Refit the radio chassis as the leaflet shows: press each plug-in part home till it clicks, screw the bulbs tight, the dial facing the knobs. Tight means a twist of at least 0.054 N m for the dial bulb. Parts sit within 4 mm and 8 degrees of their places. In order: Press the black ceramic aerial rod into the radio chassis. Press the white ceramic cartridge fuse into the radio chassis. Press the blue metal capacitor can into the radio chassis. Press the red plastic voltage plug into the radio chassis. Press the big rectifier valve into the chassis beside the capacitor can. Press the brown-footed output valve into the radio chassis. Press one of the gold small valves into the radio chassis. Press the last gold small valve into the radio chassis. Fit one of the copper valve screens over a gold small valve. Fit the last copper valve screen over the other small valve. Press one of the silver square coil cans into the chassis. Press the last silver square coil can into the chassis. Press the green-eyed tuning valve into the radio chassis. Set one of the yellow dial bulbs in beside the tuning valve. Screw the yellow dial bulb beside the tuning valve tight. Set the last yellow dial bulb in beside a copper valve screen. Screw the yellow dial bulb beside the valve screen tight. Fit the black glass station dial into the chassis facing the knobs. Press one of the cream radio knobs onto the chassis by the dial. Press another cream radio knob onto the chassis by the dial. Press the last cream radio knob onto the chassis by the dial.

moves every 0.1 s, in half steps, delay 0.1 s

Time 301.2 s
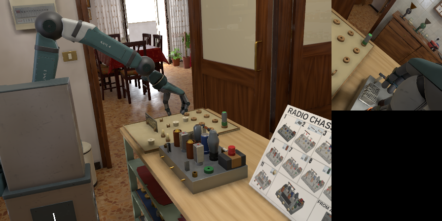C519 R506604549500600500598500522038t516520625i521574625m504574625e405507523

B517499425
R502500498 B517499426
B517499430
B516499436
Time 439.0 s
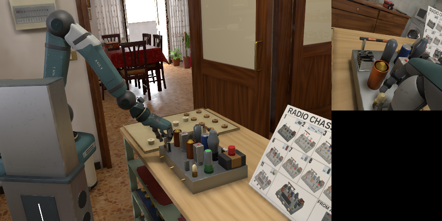C519 R492629543512594532593501462008t508529624i524559625m507544569e409507532

Rt497507500i503493499
Rt505509499i497491498
Rt508510499i494489497
Rt509506499i495492498
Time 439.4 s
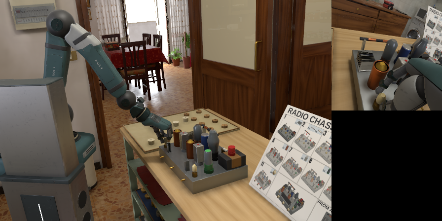C519 R492629543512594532593501462000t506536624i526553625m507544569e409507532

hold
Ri497493497
Rt508506499
Rt508507498i496493496
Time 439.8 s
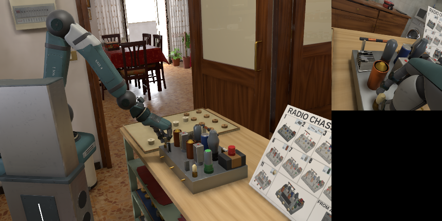C519 R492629543512594532593501462000t507535624i524554626m507544569e409507532

Rt509507498
hold
Ri497492497
Rt508508497
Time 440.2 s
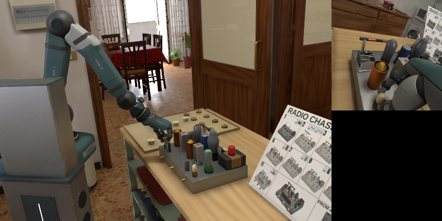C519 R492629543512594532593501462001t510533624i521555625m507544569e409507532

Rt502499500i499501500
Rt500496500i501503500
Rt499496500i502504500
Rt498497500i503502500
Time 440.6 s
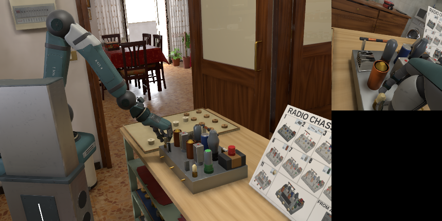C519 R492629543512594532593501462007t511530624i521559625m507544569e409507532

Rt495500500i505500500
Rt493503500i506497500
Rt493505500i505496500
Rt498506499i502495499
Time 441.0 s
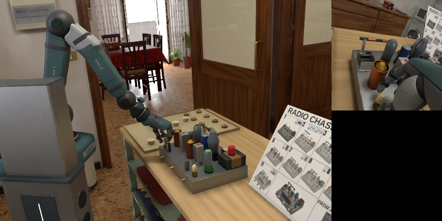C519 R492629543512594532593501462005t504531624i528557626m507544569e409507532

Rt504508499i498493498
Rt508510498i494490497
Rt508509498i494490497
Rt508505500i495493498
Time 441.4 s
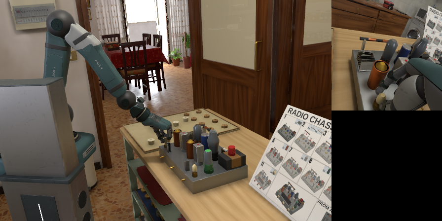C519 R492629543512594532593501462000t506537623i526553625m507544569e409507532

Ri497493498
hold
Rt508506499
Ri497493497
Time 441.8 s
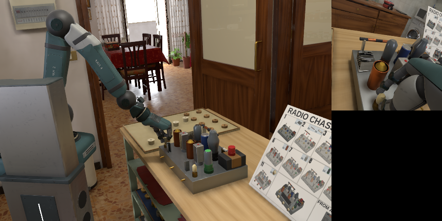C519 R492629543512594532593501462000t507535624i525553626m507544569e409507532

hold
hold
Rt507507498
hold
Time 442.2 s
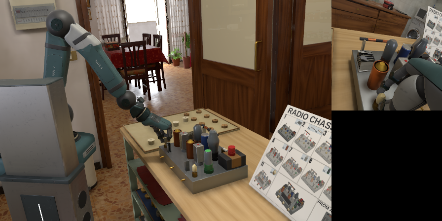C519 R492629543512594532593501462000t508534624i524554626m507544569e409507532

Rt503506498i499494497
Rt499500500i502500499
Rt496497500i503503500
Rt498496500i501504500
Rt502495500i497505500
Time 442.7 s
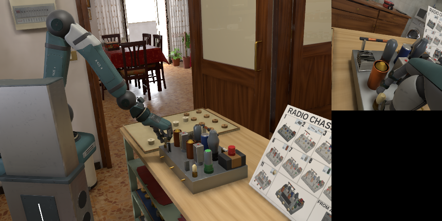C519 R492629543512594532593501462002t506533624i526556625m507544569e409507532

Rt507495500i493505500
Rt510496500i492503500
Rt499501500i501500500
Rt501502500i498502500m500499503
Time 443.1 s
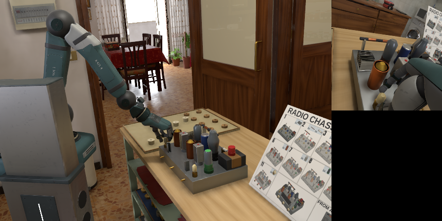C519 R492629543512594532593501462010t513528624i519561625m507544569e409507532

Rt502502500i496503500m499500505
Rm499500505
Rt503505500i497496500
Ri499496500
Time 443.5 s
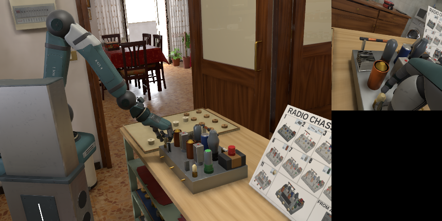C519 R492629543512594532593501462009t514530624i516564625m506544574e409507532

Rt500502500i500495500
Rt501499500i501495500
Ri501495500
Rt500504499i500498499
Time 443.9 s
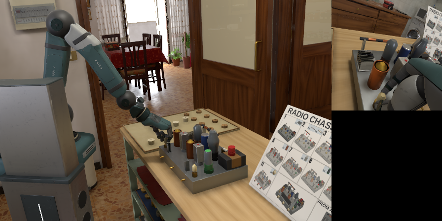C519 R492629543512594532593501462005t515531625i516558626m506544574e409507532

Rt501509498i501495498m500500498
Rt501512497i501492497m500500497
Rm500500497
Ri501491497m500500497
Rm500500497
Rm500500497
Rm500500497
hold
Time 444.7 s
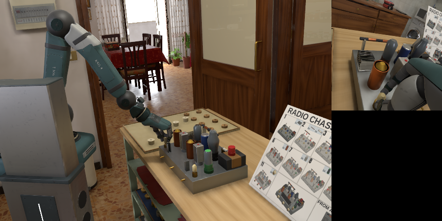C519 R492629543512594532593501462003t515532624i516557625m506544568e409507532

Rm500500497
hold
Rm500500497
hold
Rm500501497
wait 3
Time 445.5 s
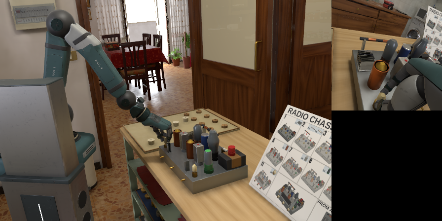C519 R492629543512594532593501462004t515532624i516557625m506546563e409507532

hold
Rt501504499i501496499m500500501
Rt500496500i500504500m500500502
Rt498495500i501505500m500500503
Rt494497500i505503500
Rt490502500i509499500m500499502
Rt489505500i510495500m500499502
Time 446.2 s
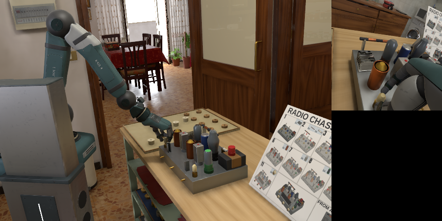C519 R492629543512594532593501462010t511528624i519561626m506545565e409507532

Rt493507500i507494500
Rt500508500i501493499m500500502
Rt506510499i496490498
Rt509510499i494489497
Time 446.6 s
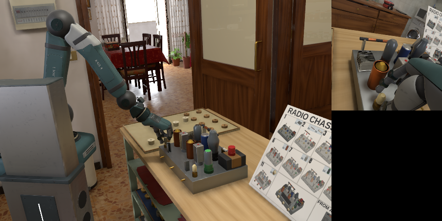C519 R492629543512594532593501462000t504536624i527554625m506545568e409507532

Rt509506500i496493498
Rt509505499i496493497
hold
Rt509506498i496493497m500500501
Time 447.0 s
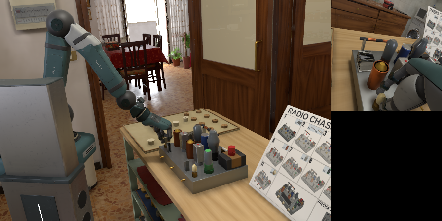C519 R492629543512594532593501462000t506536625i524554626m506545568e409507532

Rt510507497i496493496
Rt510508497i496492496
Rt510509497i496492496
Rt510510497
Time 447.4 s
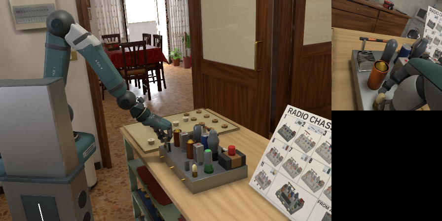C519 R492629543512594532593501462002t509534624i519556625m506545569e409507532

Ri499491497
Rt505499500i500502500
R501500502t504496500i500505500
Rt502495500i499505500
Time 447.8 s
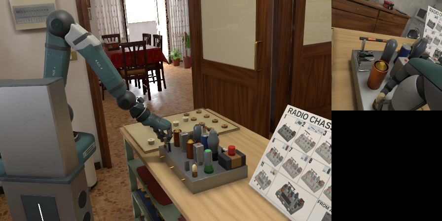C519 R492629543512594532593501462005t514531625i516558625m506545569e409507532

Rt497497500i502503500
Rt491500500i507500500
Rt488505500i511496500
Rt490507500i510494500
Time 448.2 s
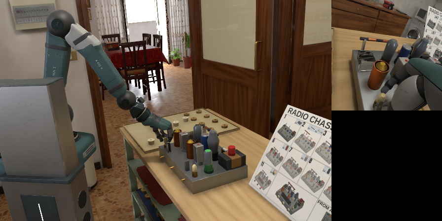C519 R492629543512594532593501462009t510528625i521561625m506545569e409507532

Rt496507500i504493500
Rt504509499i498491498
Rt508510498i494489497
Rt509507499i495492498
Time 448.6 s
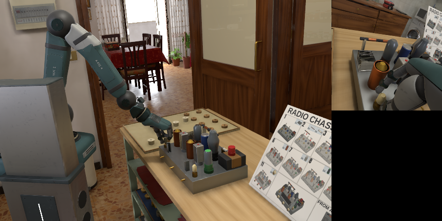C519 R492629543512594532593501462000t504537624i526553625m506545569e409507532

Rt509506499i496493498
Ri497494497
Rt509507498i496493496
Rt510507498
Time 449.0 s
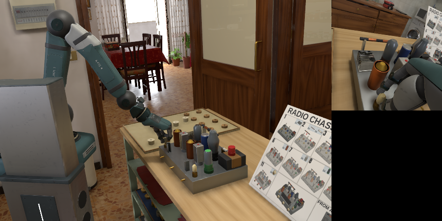C519 R492629543512594532593501462000t506535625i524554626m506545569e409507532

Ri496493497
Rt510509497i496492497
hold
Rt509511496
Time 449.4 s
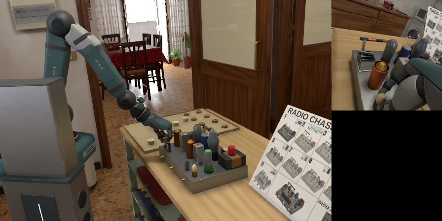C519 R492629543512594532593501462003t511532625i518556625m506545569e409507532

Rt504500499i499501500
Rt503498500i499504500
Rt502496500i499505500
Rt500497500i501504500
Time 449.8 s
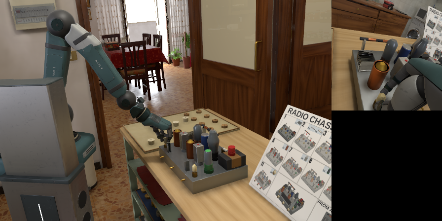C519 R492629543512594532593501462007t515530624i516559626m506545569e409507532

Rt494499500i506502500
Rt489503500i510498500
Rt488506500i511495500
Rt493507500i506493500
